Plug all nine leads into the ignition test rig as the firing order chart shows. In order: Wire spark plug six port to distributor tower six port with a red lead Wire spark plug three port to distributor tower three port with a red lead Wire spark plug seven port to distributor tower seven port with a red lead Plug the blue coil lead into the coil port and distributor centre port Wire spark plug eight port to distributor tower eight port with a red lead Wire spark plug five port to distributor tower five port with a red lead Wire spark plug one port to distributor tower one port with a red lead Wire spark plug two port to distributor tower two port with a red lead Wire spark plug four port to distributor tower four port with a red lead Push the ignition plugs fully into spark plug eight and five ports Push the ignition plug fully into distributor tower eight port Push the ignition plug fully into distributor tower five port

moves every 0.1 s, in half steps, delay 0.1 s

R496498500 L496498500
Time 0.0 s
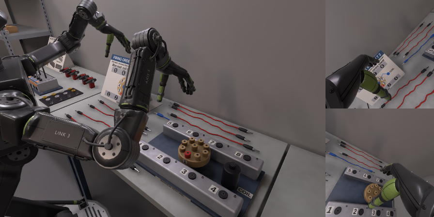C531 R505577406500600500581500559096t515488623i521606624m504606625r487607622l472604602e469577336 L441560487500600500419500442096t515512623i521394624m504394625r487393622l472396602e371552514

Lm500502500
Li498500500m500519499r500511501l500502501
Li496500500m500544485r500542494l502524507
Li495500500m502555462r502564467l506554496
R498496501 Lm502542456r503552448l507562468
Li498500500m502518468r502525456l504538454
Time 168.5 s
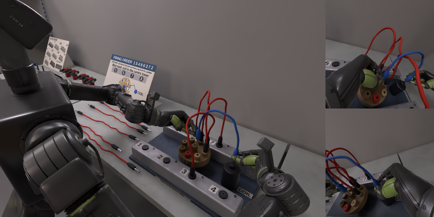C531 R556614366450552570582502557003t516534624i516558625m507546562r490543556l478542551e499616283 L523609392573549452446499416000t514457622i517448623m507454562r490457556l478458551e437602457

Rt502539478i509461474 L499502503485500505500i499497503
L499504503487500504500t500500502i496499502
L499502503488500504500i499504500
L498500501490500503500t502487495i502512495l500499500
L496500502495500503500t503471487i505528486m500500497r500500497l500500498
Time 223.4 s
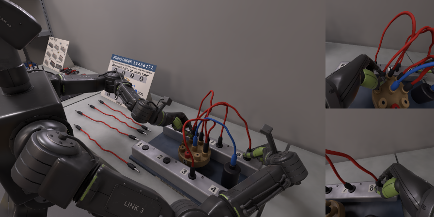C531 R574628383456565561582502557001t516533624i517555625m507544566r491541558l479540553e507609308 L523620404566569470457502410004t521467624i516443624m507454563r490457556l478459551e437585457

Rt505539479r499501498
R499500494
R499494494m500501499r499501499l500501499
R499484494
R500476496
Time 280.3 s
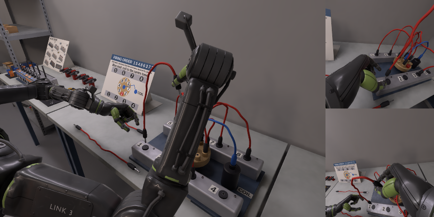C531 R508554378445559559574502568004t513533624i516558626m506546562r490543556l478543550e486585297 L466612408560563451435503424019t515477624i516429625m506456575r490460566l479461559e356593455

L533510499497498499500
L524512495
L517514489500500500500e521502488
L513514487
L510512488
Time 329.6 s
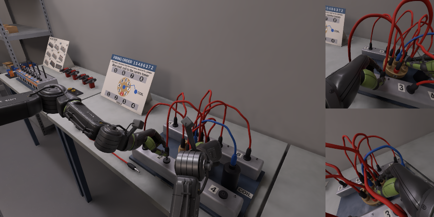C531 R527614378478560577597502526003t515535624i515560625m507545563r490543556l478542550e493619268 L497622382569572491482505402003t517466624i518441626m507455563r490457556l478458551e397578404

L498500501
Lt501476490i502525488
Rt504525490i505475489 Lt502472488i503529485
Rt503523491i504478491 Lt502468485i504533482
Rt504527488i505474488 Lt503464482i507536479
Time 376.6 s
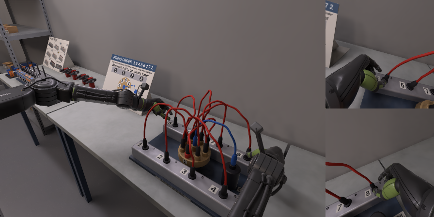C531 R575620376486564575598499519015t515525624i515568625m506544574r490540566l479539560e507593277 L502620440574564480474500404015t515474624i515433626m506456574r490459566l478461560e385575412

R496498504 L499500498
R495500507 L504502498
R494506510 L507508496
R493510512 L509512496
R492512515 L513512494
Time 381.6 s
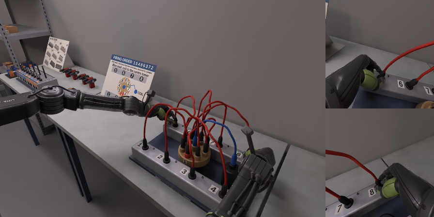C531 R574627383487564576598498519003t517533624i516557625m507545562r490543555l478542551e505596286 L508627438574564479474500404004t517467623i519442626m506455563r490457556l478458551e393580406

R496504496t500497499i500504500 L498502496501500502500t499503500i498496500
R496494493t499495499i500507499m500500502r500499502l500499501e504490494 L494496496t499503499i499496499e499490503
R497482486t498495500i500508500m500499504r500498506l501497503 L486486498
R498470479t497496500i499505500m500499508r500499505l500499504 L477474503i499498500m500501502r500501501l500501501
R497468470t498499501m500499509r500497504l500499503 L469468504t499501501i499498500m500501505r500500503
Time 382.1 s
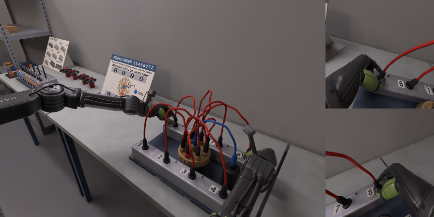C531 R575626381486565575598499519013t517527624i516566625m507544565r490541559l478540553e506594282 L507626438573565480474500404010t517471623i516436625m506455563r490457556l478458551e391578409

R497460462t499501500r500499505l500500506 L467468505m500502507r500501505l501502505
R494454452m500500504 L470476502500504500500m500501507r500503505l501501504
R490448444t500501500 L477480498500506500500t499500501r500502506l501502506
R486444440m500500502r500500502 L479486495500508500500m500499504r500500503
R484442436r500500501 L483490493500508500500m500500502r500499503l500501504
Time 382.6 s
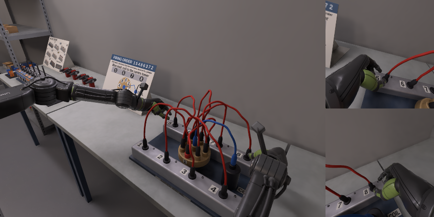C531 R574616370486565575598499519013t515527624i515567625m507543573r490540565l478539559e507591270 L501620439573565478472500404011t516472624i516435625m507457571r490460562l479460556e384574413

R483442435 L486488494499508498500m500500502r500500502
R482444433t500487500i500513500 L484488495499508498500t500496499i500502500
R481446434 L485490492500508500500t501487496i501510497m500500499r500501499l501499499
R475446432 L487492491500508500500t500495499i500503499m500499501r500501500l501500500
R466454432t500496500i500503500 L489492492500508500500t501488497i502511497m500499498r500500498l501499498
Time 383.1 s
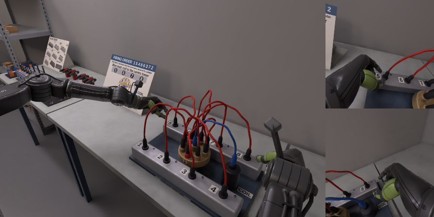C531 R570601352487565575598499519026t515518624i515576625m507543574r490540566l478540559e506584251 L497617437571564473465500406006t516468623i516437625m507457573r490459565l478461559e379572415

R454460434 L493492490500508500500t500502501i500499501m500500501r500500501l500500501
R442464433 L496492491500508500500t501493498i501508498m500500498r500499498l500500498e502486499
R439466430 L496494491500508500500t499510503i498492503m500500502r500500502l500500501e504486498
R439470430 L497494490499508498500i498493502l500500501e504492498
R440470429 L497496490499506498500t499509502e504494498
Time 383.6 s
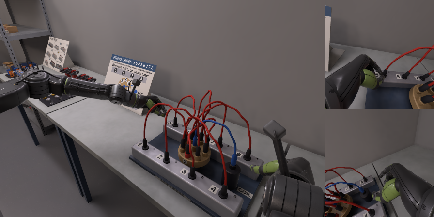C531 R558591333487565575598498519032t515514624i515579625m507543574r490540566l478540559e497572229 L496616435569565467457500410000t516461622i517444623m507456572r490459564l479461558e378569416

R440470429 L496496491500506500500
R440470432e432446440 L496494491500508500500
R441472435 L497494490500508500500
R453478445 L498496492500506500500
R468486462
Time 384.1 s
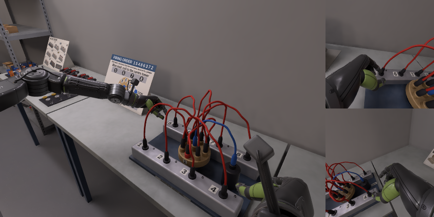C531 R541583312487565575598498519032t515514624i515579625m507543574r490540566l478540559e476553209 L496615432567564462451500413008t515470624i515437625m507456575r490460566l479461560e378567416

R481490480 L499498498500502500500
L499498498
R496496500
hold
hold
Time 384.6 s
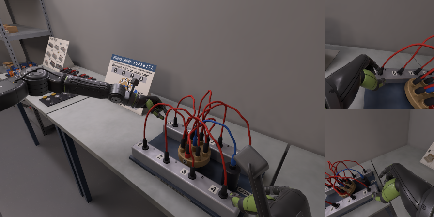C531 R538581308486565575598499519032t515514624i515579625m507543574r490540566l478540559e473552207 L496615431566564461450500414008t515470624i515437625m507456575r490460566l479461560e378566416

L495496498
R497498499 L494496496 B502500500
L490498494 B504499500
L488500493 B506498500
L486500489 B508498500
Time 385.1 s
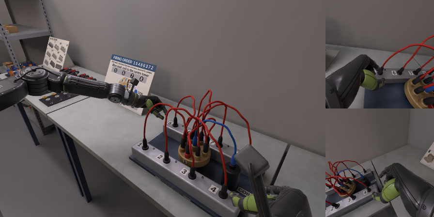C531 R539581309486565575598499519032t515514624i515579625m507543574r490540566l478540559e474552208 L496615431566564461450500414008t515470624i515437625m507456575r490460566l479461560e378566417

L483498488 B510498500
L480498486 B511498500
L476498483 B512498500
L475498481 B513498500
L473498482 B514497500
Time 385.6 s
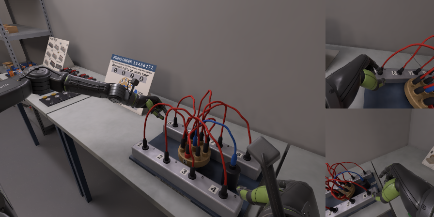C531 R543581313486565575598499519032t515514624i515579625m507543574r490540566l478540559e479552212 L496615431566564461450500414008t515470624i515437625m507456575r490460566l479461560e377568424

L472500480 B515497500
L474498479 B516497500
L474498479 B516497500
L474498479e476500505 B515497500
L472498480 B514497500
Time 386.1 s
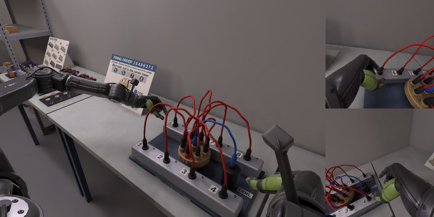C531 R550582318486565575598499519032t515514624i515579625m507543574r490540566l478540559e486553218 L496615431566564461450500413008t515470624i515437625m507456575r490460566l479461560e376570431

L474496479 B514497500
L475498481 B513498500
L480498486 B512498500
L480498487 B510498500
L483498488 B509498500
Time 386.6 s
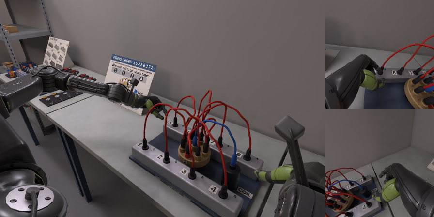C531 R555581322486565575598499519032t515514624i515579625m507543574r490540566l478540559e490553221 L496615431566564461450500414008t515470624i515437625m507456575r490460566l479461560e376572436

L486498489 B507499500
L489498492 B505499500
L490498494 B503499500
hold
hold
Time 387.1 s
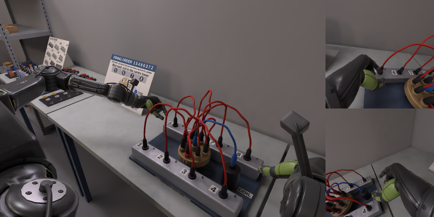C531 R558581325486565575598499519032t515514624i515579625m507543574r490540566l478540559e493553224 L496615431566564461450500414008t515470624i515437625m507456575r490460566l479461560e376573438

hold
L504498494500502500500
L513498485
L525498474500506500500
L533500464500508500500
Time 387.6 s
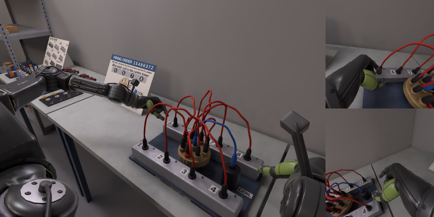C531 R558581325486565575598499519032t515514624i515579625m507543574r490540566l478540559e493553224 L498615428565564460448499414008t515470624i515437625m507456575r490460566l479461560e380573438

L538500459500508500500
L542500459500510500500e550496489
L540498463501514497500e546488489
L535498467501518497500e541482489
L533498472500522500500e543472488
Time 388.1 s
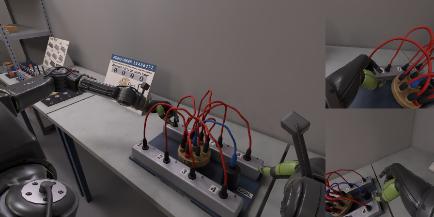C531 R558582324486565575598499519032t515514624i515579625m507543574r490540566l478540559e493553224 L508615418562564454440500420008t515470624i515437625m507456575r490460566l479461560e390572435

L531498476500524500500
L522496482500522500500
L515498490500516500500
L514494493500512500500e531472482
L514496493500510500500e521496488
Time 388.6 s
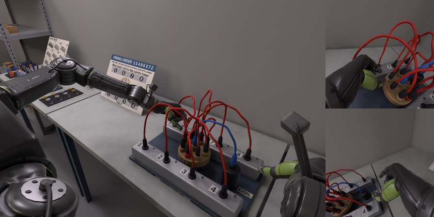C531 R558582325486565575598499519032t515514624i515579625m507543574r490540566l478540559e493552224 L516615412551564442425500434008t515470624i515437625m507456575r490460566l479461560e402560430

L513496491500510500500e513526496
L512494492500510500500e509542500
L504500498500506500500
hold
hold
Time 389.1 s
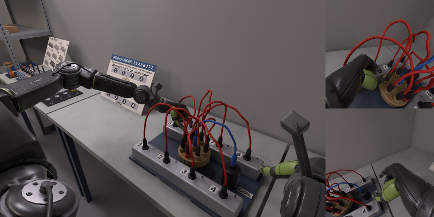C531 R558581325486565575598499519032t515514624i515579625m507543574r490540566l478540559e493553224 L520615410546564439420499440008t515470624i515437625m507456575r490460566l479461560e404566430

Lt500502500i500498500
L498498496499504498500
L502500495499508498500
L506506495497512499500
L510506493496516497500
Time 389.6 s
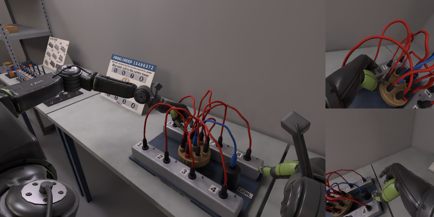C531 R558581324486565575598499519032t515514624i515579625m507543574r490540566l478540559e493553224 L520615410544564437418500443011t515472624i515435625m507456575r490460566l479461560e404573429

L510508488496516497500
L509506487497516499500
L509506482499516498500
L506506481500512500500t500495500i500504500
L504504485500508500500
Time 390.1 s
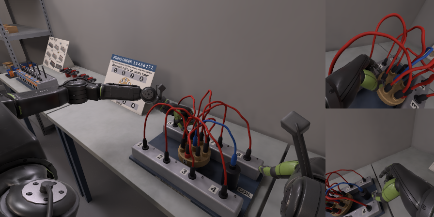C531 R558581324486565575598499519032t515514624i515579625m507543574r490540566l478540559e493553224 L523618406534562429410500456011t515472624i515435625m507456575r490460566l479461560e409584425

L501502493500506500500i501505500
L500500496t500499500i501505500
Lt500494498i501507498
Lt502477491i504522490m500500497r500500497l500500498
L496498497t505462481i507535480l501500497
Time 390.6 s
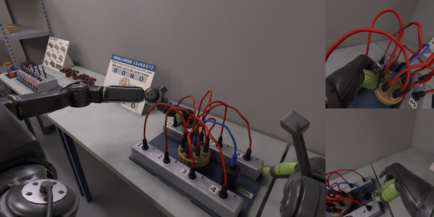C531 R558581325486565575598499519032t515514624i515579625m507543574r490540566l478540559e493553224 L524619404531562428409499460005t515468624i516440625m507456574r490460566l479461560e410585424

Lt506458477i508539476m500500497r500500497
Lm500500497r500500497l501499497
Lm500500497r500500497
Lm500500497r500500497l500500498
Lm500500497r500500497l500500498
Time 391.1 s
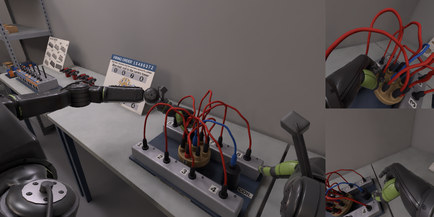C531 R558581325486565575598499519032t515514624i515579625m507543574r490540566l478540559e493553224 L524619404531562428409499459002t515465623i516441625m507456569r490460561l479460555e410585424

hold
Lm500500497r500499497l500499498
hold
Lm500500497l500499498
L497500499
L497504499m500499498r500499499l500499499
L497512499
L497518499
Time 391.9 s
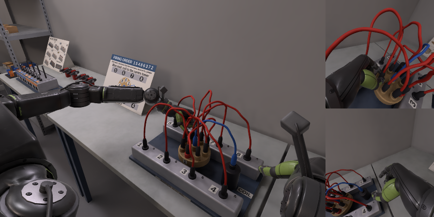C531 R558581324486565575598499519032t515514624i515579625m507543574r490540566l478540559e493553224 L524619404532562428409499459002t515465623i516441625m507456564r490459557l478459551e410585424

L496524497r499499499
L496528497
L496528497
L496530497
hold
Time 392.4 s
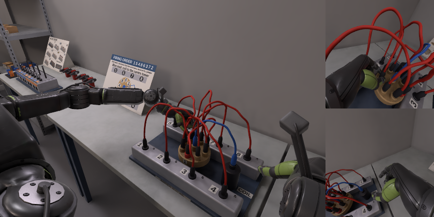C531 R558581324486565575598499519032t515514624i515579625m507543574r490540566l478540559e493553224 L524620404533561428409501459002t517465623i516441625m507455563r490458556l478458551e410587424

hold
L498526496
Lt502469485i506531484
L498520496t501489496i502511496
L496516497t500501500i500499500
L496512496t500503500i500497500
L497504495t498504500i499496500
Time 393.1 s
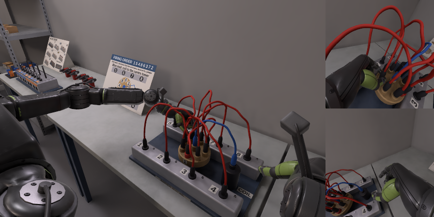C531 R558581324486565575598499519032t515514624i515579625m507543574r490540566l478540559e493553224 L524621404532562428409500459005t519467624i516439625m507455563r490458556l478458551e410587424

L496492497t499503500
L496486500500498500500
L492486506500492500500t499502500m500500502r500501502l500501501
L487486511502488499500
L484484517502482499500m500502503l501502502e479454521
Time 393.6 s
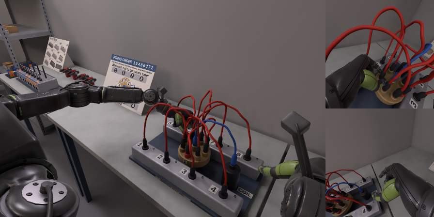C531 R558581324486565575598499519032t515514624i515579625m507543574r490540566l478540559e493553224 L523620405534562429410499456010t517471624i516436625m507455564r490458557l478459552e409585425

L479482521502476499500m500501505r500500502l501501504e474436524
L475482521503476501500t499500501i500499501m499500504
L475486517503476501500m499500504r500501506l500500502
L473490513501480502500m499499503l500500502e497412499
L474496506497486504500t499500500i499500500m500500502r500501505e484484508
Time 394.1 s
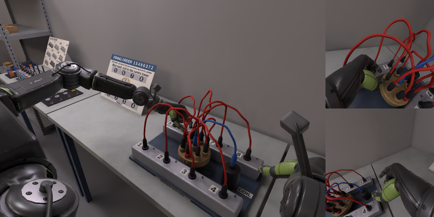C531 R558581325486565575598499519032t515514624i515579625m507543574r490540566l478540559e493553224 L518616410548564440422501438012t516472624i516435626m506456570r490459562l478460556e403566430

L478498511498486501500m500500502l500500502e467542519
L482496518500484500500m500500502r500500502
L481496516502486499500m500500502l500500502
L483494511502486499500m500500502l501500501
L473494513500482500500
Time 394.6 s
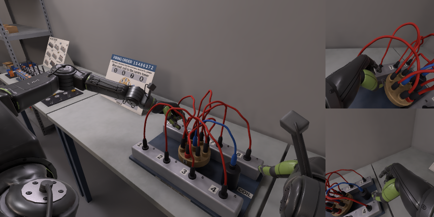C531 R558581325486565575598499519032t515514624i515579625m507543574r490540566l478540559e493553224 L514616414555564446430500428012t515472624i515434626m506456573r490460566l478460558e396569433

L457492521500476500500l501501501
L441488529500476500500m500500501
L433484535500480500500
L432484534500484500500e437496513
L430484530500486500500e438486510
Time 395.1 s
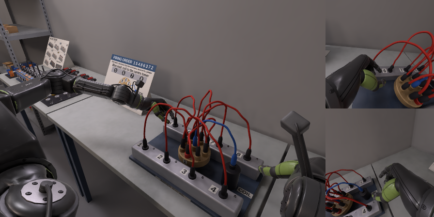C531 R558581325486565575598499519032t515514624i515579625m507543574r490540566l478540559e493553224 L500613422565564459447500415012t515472624i515434626m506456574r490460566l479461559e383576437

L429480524500486500500e435490508
L427478516500486500500
L424480504500486500500
L422480496500486500500
L423480493500486500500
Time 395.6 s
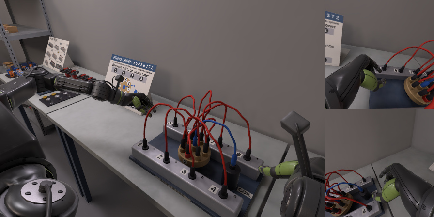C531 R558581325486565575598499519032t515514624i515579625m507543574r490540566l478540559e493553224 L481608427570564469459500409012t515472624i515434626m506456574r490460566l479461559e365574438

L425480492500488500500
L439484494498490501500e452486493
L458490496499492503500
L476494496501496502500
hold
